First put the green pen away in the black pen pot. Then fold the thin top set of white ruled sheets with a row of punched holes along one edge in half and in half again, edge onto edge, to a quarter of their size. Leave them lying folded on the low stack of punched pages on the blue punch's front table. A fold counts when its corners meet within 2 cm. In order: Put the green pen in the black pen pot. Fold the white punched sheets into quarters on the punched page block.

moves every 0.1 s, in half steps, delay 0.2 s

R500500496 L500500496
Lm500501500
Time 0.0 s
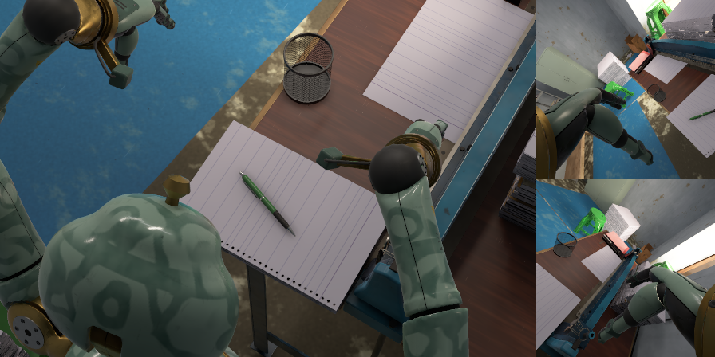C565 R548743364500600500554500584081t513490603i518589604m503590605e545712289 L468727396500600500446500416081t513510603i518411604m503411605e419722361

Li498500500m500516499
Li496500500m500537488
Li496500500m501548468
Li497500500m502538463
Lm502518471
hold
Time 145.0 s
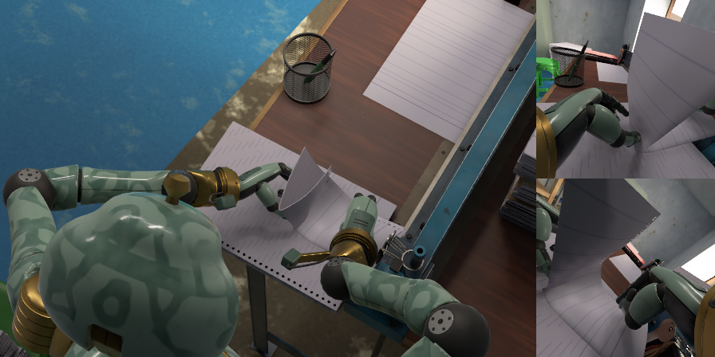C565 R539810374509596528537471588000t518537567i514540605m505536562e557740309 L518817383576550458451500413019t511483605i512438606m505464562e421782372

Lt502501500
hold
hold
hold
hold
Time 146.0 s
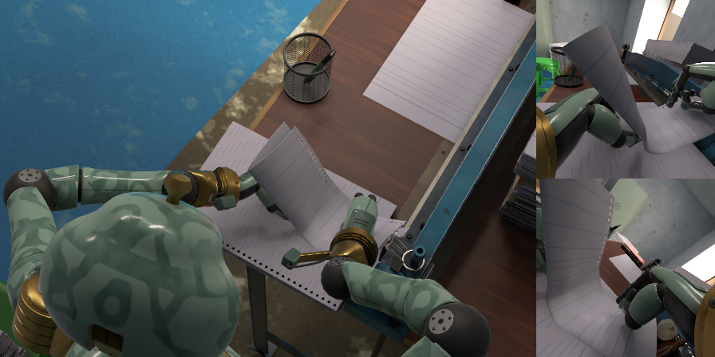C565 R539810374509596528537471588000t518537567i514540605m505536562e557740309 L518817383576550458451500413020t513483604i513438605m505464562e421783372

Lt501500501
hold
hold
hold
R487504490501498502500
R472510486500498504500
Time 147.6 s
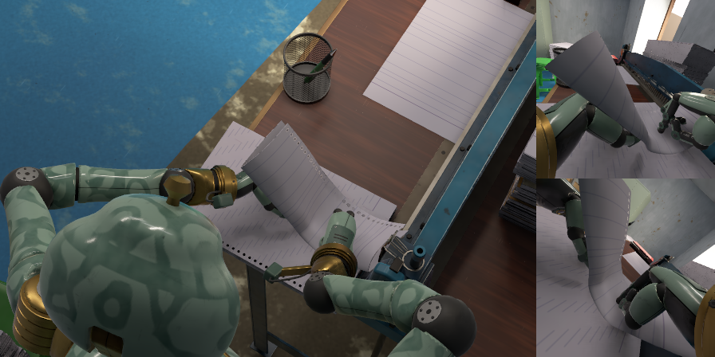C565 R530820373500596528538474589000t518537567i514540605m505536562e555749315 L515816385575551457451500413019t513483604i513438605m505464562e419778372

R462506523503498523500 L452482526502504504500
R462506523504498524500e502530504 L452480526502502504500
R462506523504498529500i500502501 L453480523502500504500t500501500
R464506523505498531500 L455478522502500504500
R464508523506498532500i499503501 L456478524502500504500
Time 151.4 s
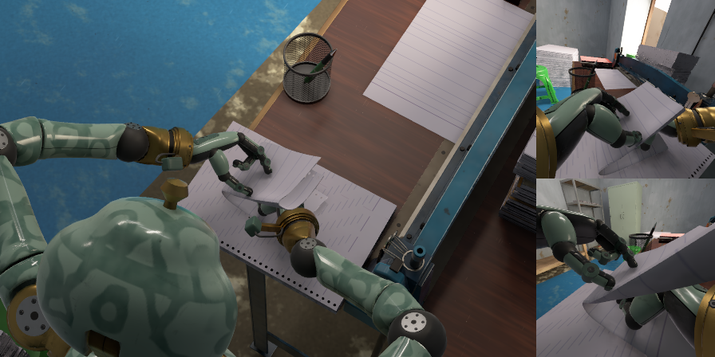C565 R501821392436568537545495589000t517537567i514541605m505536562e552771317 L500804389566555449438500421020t513483604i513438605m505464562e415753374

R538476468i499505500 L505508491
R554472454499500494500i500497499 L507514486499500498500
R562474446499502487500t501500500i501494498 L507520486497500499500
R561478449496504482500i501495499 L506524489497500499500
R555480456494504476500i500498500e524452470 L507526490499500498500
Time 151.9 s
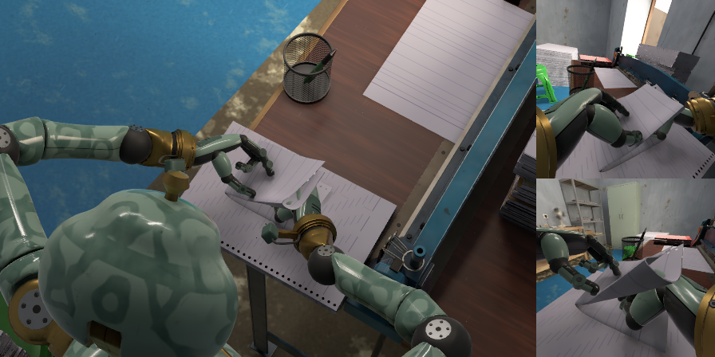C565 R511816385439570536546494589000t517537567i514544606m505536562e562763309 L502807388566554448438500422019t513483604i512439605m505464562e416757374

R547482462492504473500i500501500 L506526493i501500500
R538486468491504471500 L504524494t499500500
R531488475493504475500 L504524494
R522492481494504481500 L502524495
R512496488497502488500 L502520495
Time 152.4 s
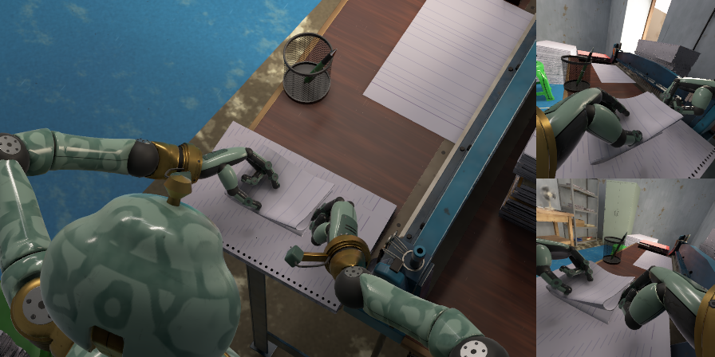C565 R525811374458584534547488587000t518537567i515540604m505536562e565751303 L504814386567553447438500422019t513483604i513438605m505464562e417763375

L502514495
hold
hold
Lt498500500
hold
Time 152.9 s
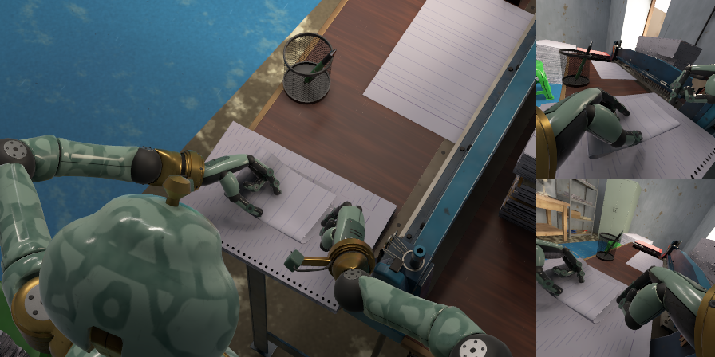C565 R527811373465587533547486587000t518537567i515541604m505536562e565748303 L504818386567553447438500422019t513483604i513438605m505463563e418766375

R501500497
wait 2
L499500498502500504500t499499500
L499498498506500508500
L501494497509500511500
L501492497511500515500
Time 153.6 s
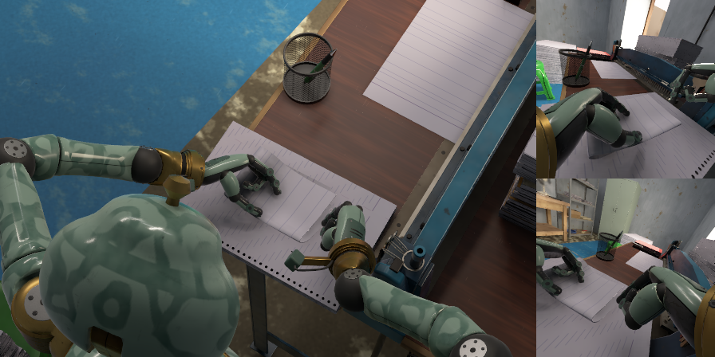C565 R527811373465587533547486587000t518537567i515541604m505536562e565748303 L504817386565556448438500422019t513483605i513438605m505464563e418764375

L499492498514498516500
L499492498514498516500
L498494496511500515500i499500500
L500496496507502510500m499500499
L501498497504500505500t499500500m499500500
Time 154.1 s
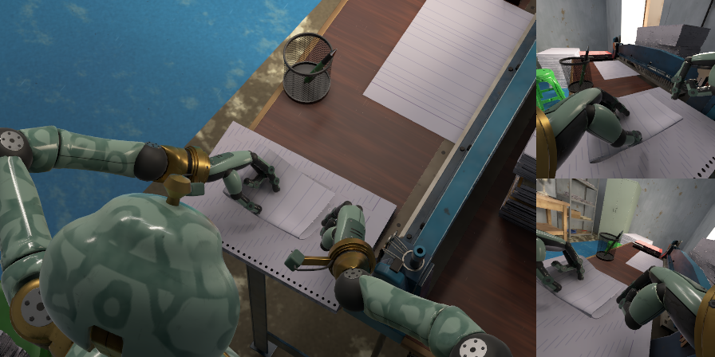C565 R527811373465587533547486587000t518537567i515541604m505536562e565748303 L503816386556570456438500421019t512483605i513438605m505464563e419758376

Lm500499500
Lm501500500
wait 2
Lt500501500
L500500496
L501500493
hold
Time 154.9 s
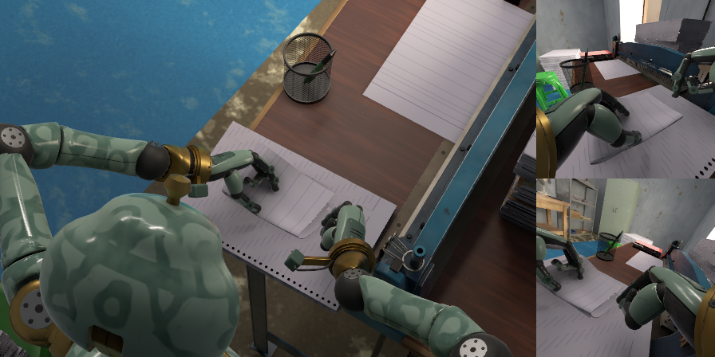C565 R527811373465587533547486587000t518537567i515541604m505536562e565748303 L504816386555572457438500421019t512483605i512438605m506463562e419757376

Lt501500500
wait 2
R504498514494504496500
R508498532488508492500
R509498551482512488500
R511498563478514486500
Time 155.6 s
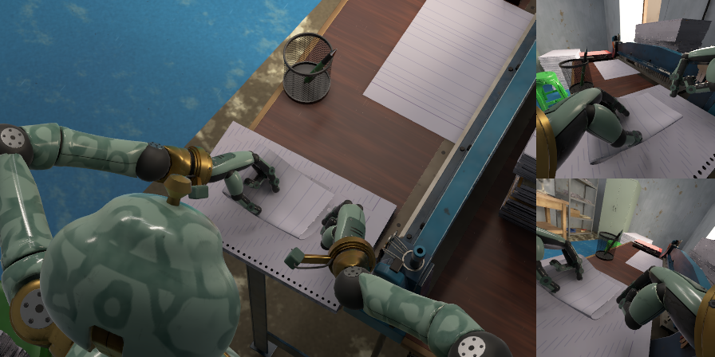C565 R528811375467589531549488586000t518537567i515541604m505536562e561745307 L504816386555572457438500421019t513483605i512438605m506463562e419757376

R502500563481512487500e423484558
R492508556487508490500
R488524536494504496500
R487534519
R492536506
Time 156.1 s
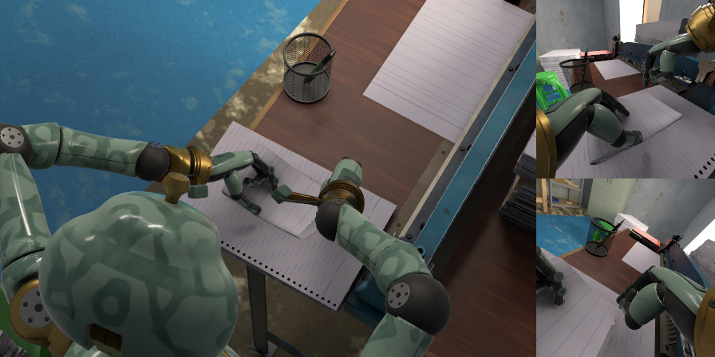C565 R528813391479596518556497583000t518537567i515541604m505536562e544743320 L503816386555572457439500421019t513483605i512438605m506463562e419757376

R497534497
R499526494 Li501501499
R500514496
R499508494
hold
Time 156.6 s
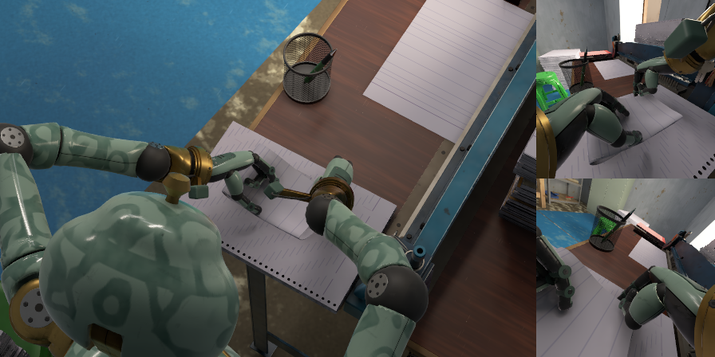C565 R527820393479596519556496582000t518537567i515540604m505536562e542748323 L504816386555572457438500421019t513483605i513439605m506463562e419757376

R500508496i500500501
Li499500501
Ri499500500
L500500500
L499502503
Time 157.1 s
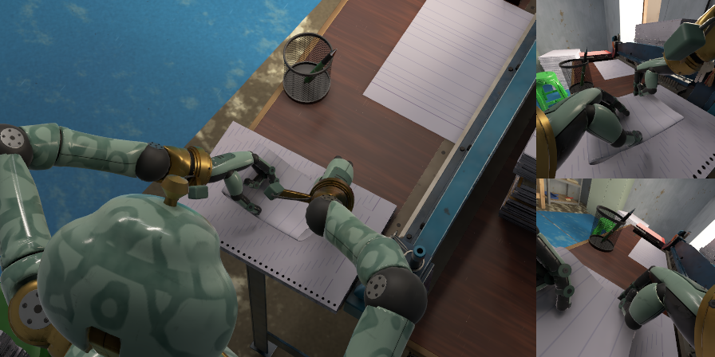C565 R527820393479596519556496582000t518537567i515539604m505536562e542749323 L504816386555572457438500421019t513483605i513439605m506463562e419757376

Ri500501500 L496502506i500499500
L495502509
L496500511t499500500
Ri499504501 L494498511i499499500
L495500509
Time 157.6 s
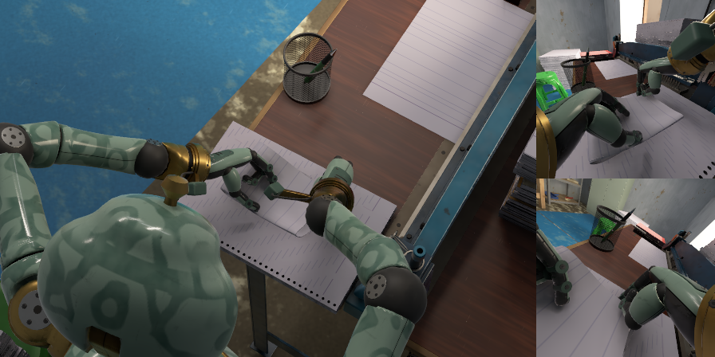C565 R527821393479596519556496582000t518537567i515537604m505536562e542749323 L503816388555572457438500421019t513483605i513439605m506463562e420756376

L498500505
Ri499505502
hold
Ri499506502
Ri499505501 Li500499500
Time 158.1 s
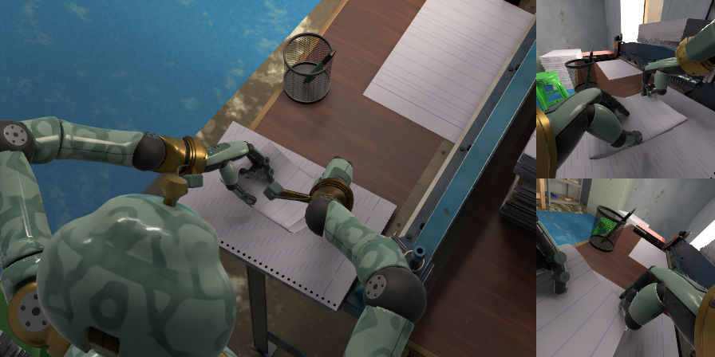C565 R527820393479596519556496583000t518537567i515538604m505536562e542749323 L502816390555572457438500421019t513483605i512439605m506463562e420755376

Ri499505502
R502506495
R502494495i499503501 L499500498
R500478496i499504501
R493462494504498498500i500501501
R480458485509494496500i500498500
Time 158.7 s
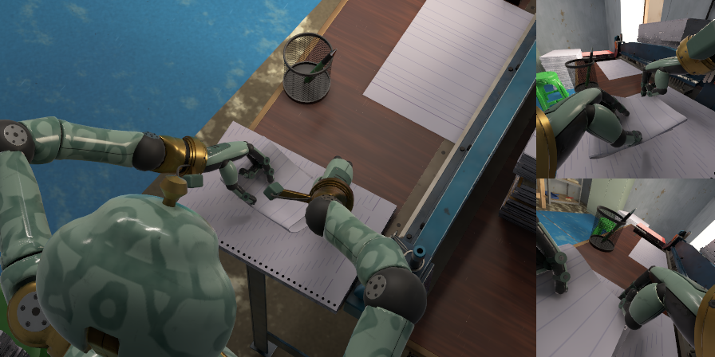C565 R527819393479596518556497582000t518537567i514542605m505536562e542747322 L502816391555572457438500421019t513483605i513438605m506463562e420755376

R461472471517490495500i501496499
R446492463524486496500i500498499
R453514468523488497500
R470528481514492498500
R485534491506496499500i500501501
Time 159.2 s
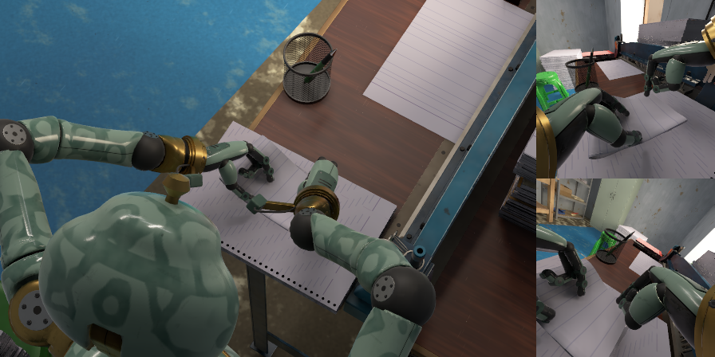C565 R518813388481593531549482585000t518537567i515539604m505536562e544744321 L501816390555572457438500421019t513483605i513438605m506463562e420755376

R496534495i500501500 L501500497
R500524496 L501494497
R502514495i500502501 L499486498t500501500
L494468501503502501500
Ri499502501 L492454506505504502500i500501500
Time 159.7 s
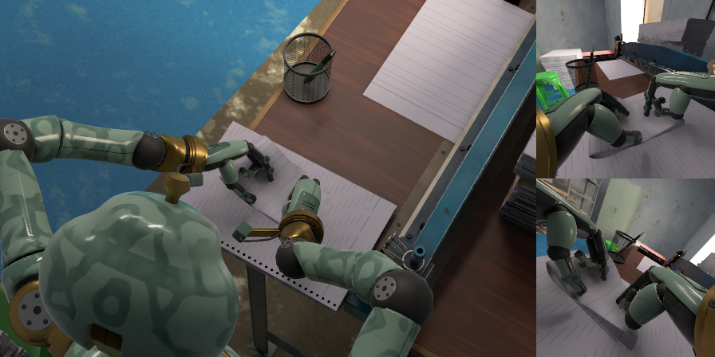C565 R515820387481592535547478585000t518537567i515539604m505536562e544750322 L502815391555572457438500421019t512483605i512438605m506463562e420753376

L491462515515506504500
R502508499 L492476521526510508500
L490486522531514510500
L490490522533516510500
L490490522533514510500
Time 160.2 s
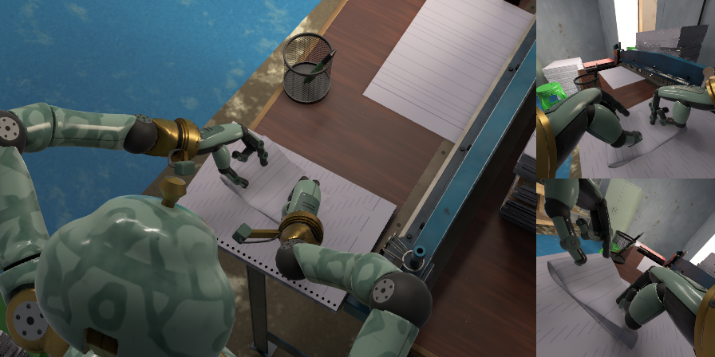C565 R515820387481592535547477585000t518537567i515539604m505536562e544751322 L498806395549580465433508426020t512484605i513439605m506463562e421743374

Ri499503501 L490492522533512510500
L492494517527512508500
L494494511520508506500
Ri499504501 L498496505
hold
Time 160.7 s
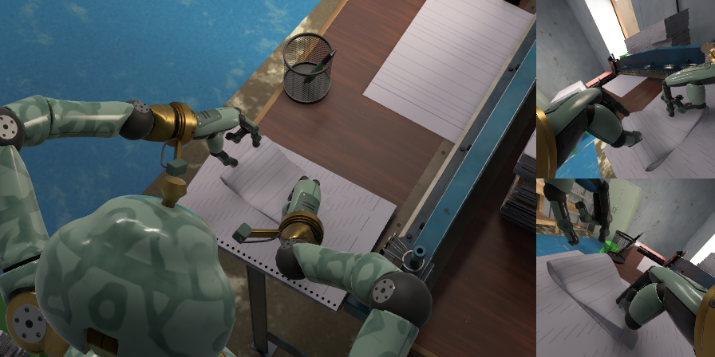C565 R515820387481592535547477585000t518537567i515539604m505536562e544751322 L495804401539591484423522439020t512484605i513439605m506463562e421740373

L501500497500500500500
hold
Lt500499500i500499500
Lt513495500i500491500m499500505
Ri499505502 Lt534477494i502471497m498491526
Lt544460481i504456488m497456543
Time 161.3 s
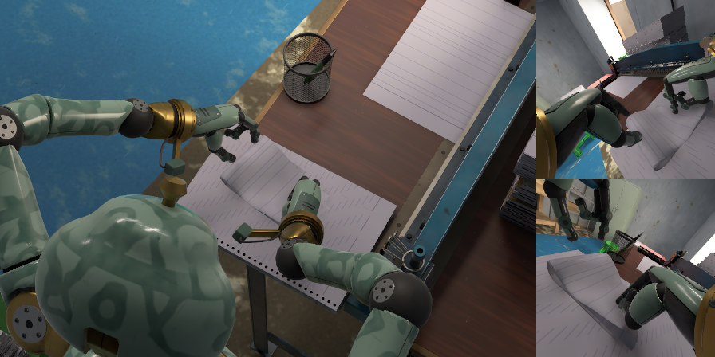C565 R515820387481592535547477585000t518537567i515538604m505536562e544751322 L495804402538592486423522440020t513483605i513438605m506464562e421740373

Ri499506502 Lt533447467i507452478m498418526
Lt504445461i507470483m500415499
Lt491463472i506485488
Lt492484487m501486491
Lt497499500i499506505m500505503
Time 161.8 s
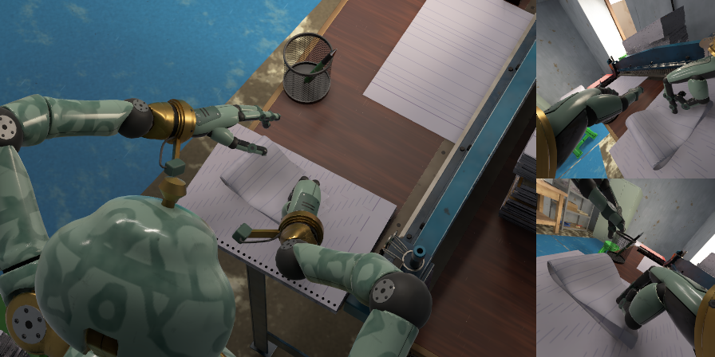C565 R515820387481592535547477585000t518537567i515540605m505536562e544751322 L495804402538592486423522440028t559424569i519385587m503383596e421740373

Lt498512509i493530519m499535516
Lt489523512i493559522m500572501
Ri498505501 Lt478533508i496569513m502578472
Lt472537497i499548503m502554459
Lt478528493m502520466
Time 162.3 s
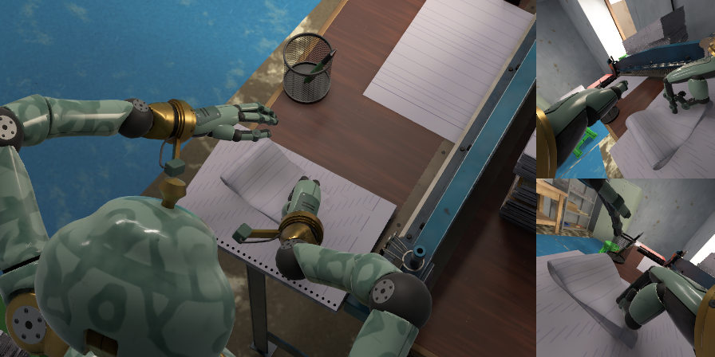C565 R515820387481592535547477585000t518537567i515540605m505536562e544751322 L495804402538592486423522440000t545429574i514420607m503427603e421740373

Ri498507502 Lt487517495i500507498
Lt494505498i500503499
L498502496t497501499
R503506497 L491512489t499501499
R502504499 L483526477t499501499
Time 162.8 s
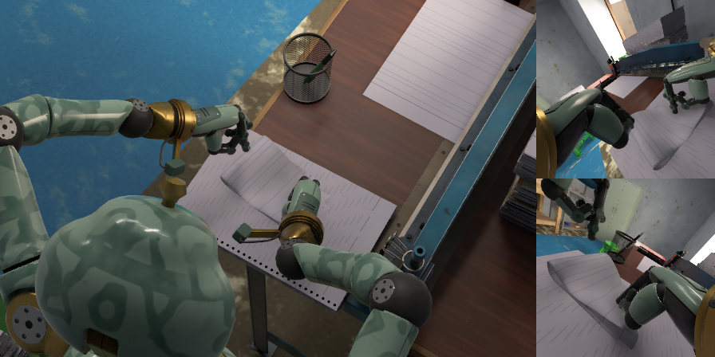C565 R515820387481592535547477585000t518537567i514540605m505536562e544751322 L495804402538592486423522440000t520462569i514458605m505463563e421740373

R502500499 L478540470t499501499
R501494497 L477548473
R501490497i499503501 L485548481t499500499
R500488496i499501500 L495542489
R500490496i500499500 L499534494
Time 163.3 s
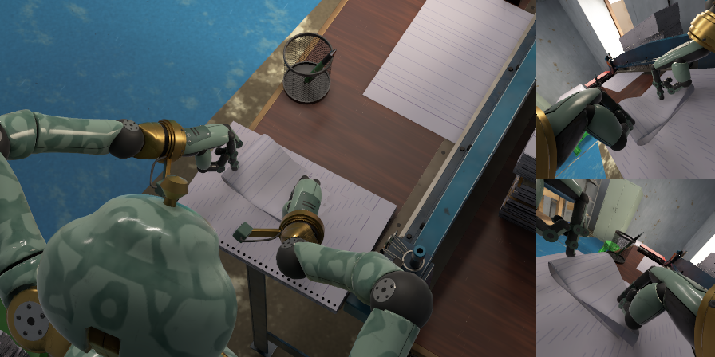C565 R515819387481592534547478586000t518537567i514545606m505536562e544749322 L490814397538591486423522440000t518463568i515460604m505463563e413750372

Ri500498499 L499526494
R501500497i500497499 L500522496
Ri500497499 L501518497501500502500
L502518499
Ri500497499 L502518499
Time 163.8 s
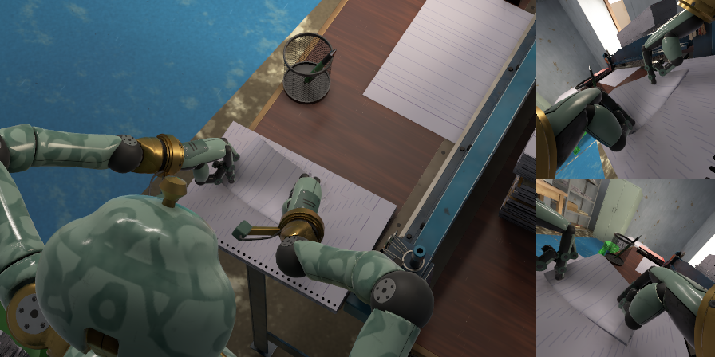C565 R515817386481592535547478586000t518537567i514543605m505536562e544748322 L490820396538591486423523440000t518463567i515461604m505463563e413755373

Ri500497499
L499518498
Ri500498499
Li499496501
hold
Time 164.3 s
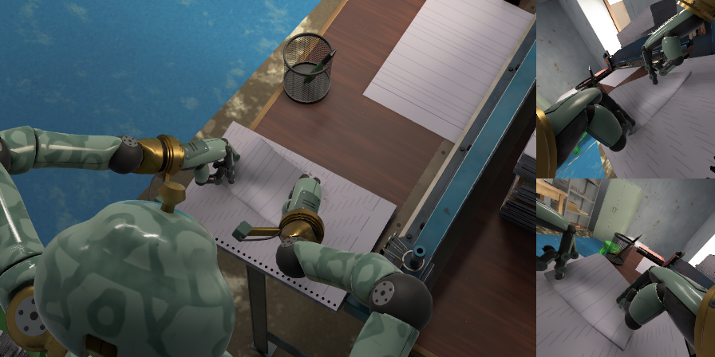C565 R515817386481592534547478586000t518537567i515539604m505536562e544749322 L490820396538591487423524441000t518463567i515462604m505463563e413756373

Li499497501
hold
Ri500499499
R501502502i500498499 Li499495501
R500502504i500498499
Ri500497499 Li499494502
R501502502i501497499
Ri501496498
hold
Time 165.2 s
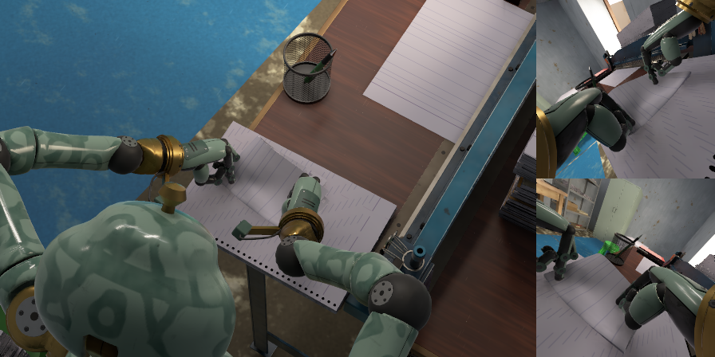C565 R515817387481592534547478586000t518537567i515536602m505536562e544749322 L490820396538591487423524441000t518463567i515461604m505463563e413756373

Ri500497499 Li499494501
Ri500498499
hold
R503504501 L502516499i498493502
R503506501 L502510499i498493502
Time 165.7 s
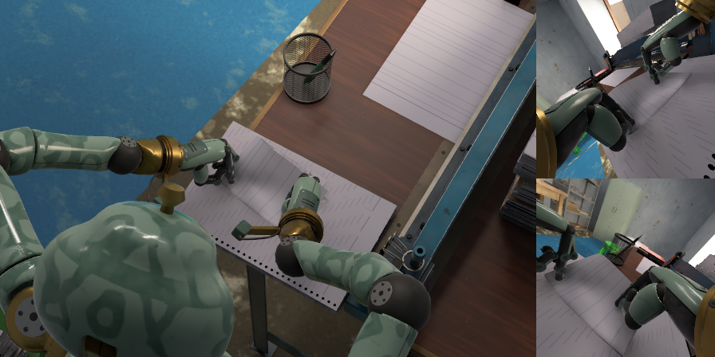C565 R515817387481592534547478586000t518537567i516532600m505536562e544749322 L490820396538591487423524441000t518463567i515461604m505463563e413756373

R501510502 L502498499
R500510500 L503480501
R501506497 L511460500497504503500
L524446500494508507500i499499500
L541446508494512511500i500501499
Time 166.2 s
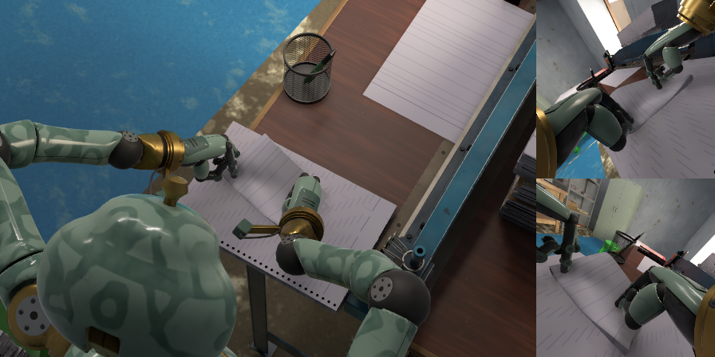C565 R515820388481592534547478586000t518537567i516531600m505536562e544750322 L491816397537592485422521441000t518463567i514455606m505463563e415749373

L565460519492518517500i501504499
R500502496 L583478524489522520500e657462504
L592498525489524520500i500502500e657506498
L589516517491522515500i500503499e631548494
L570532506494516511500e597572496
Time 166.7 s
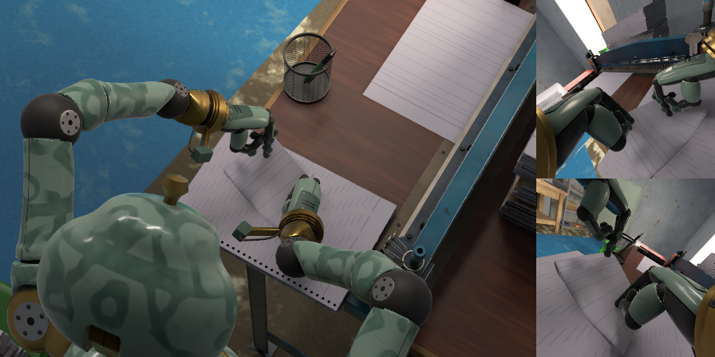C565 R515819387481592534547478586000t518537567i516531600m505536562e544750322 L508807403517594471411503455000t518463567i514458605m505463563e448736374

Ri500501501 L547540497496510506500
L520546491497504503500
L501544488
L495536489
L494526492
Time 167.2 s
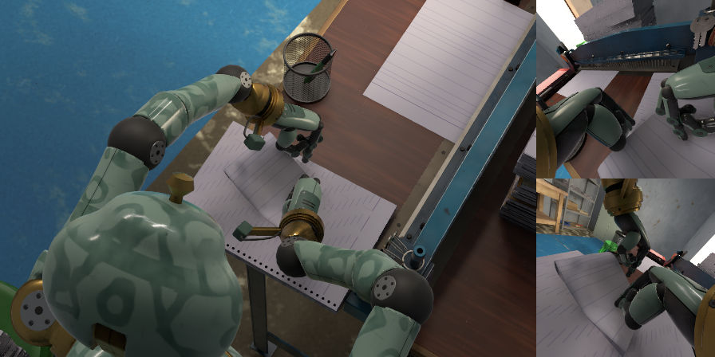C565 R515819387481592534547478586000t518537567i516532601m505536562e544750323 L519818403508594466407494463000t518463567i515461604m505463563e463750373

L497516493
Ri499501500 L497512493
hold
Ri499502501
hold
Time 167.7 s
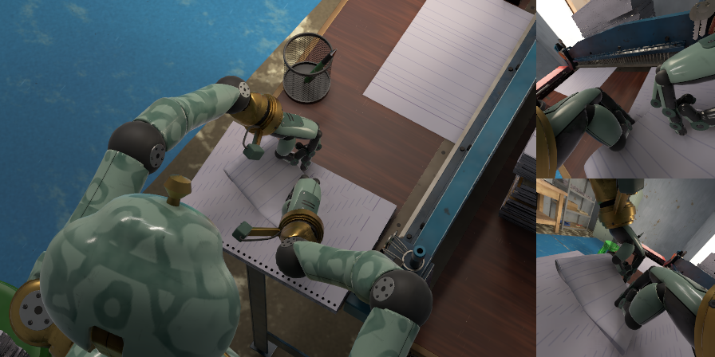C565 R515819387481592534547478586000t518537567i516532601m505536562e544750323 L519821402509594466407496463000t518463567i515462604m505463563e463752374

hold
L495510494
hold
R501500497
R500500496 Li499496501
hold
R499500498i499501500
Li499494502
Li499493502
R500502500500498500500 Lt500499500i499492502
R501502502 Li499494502
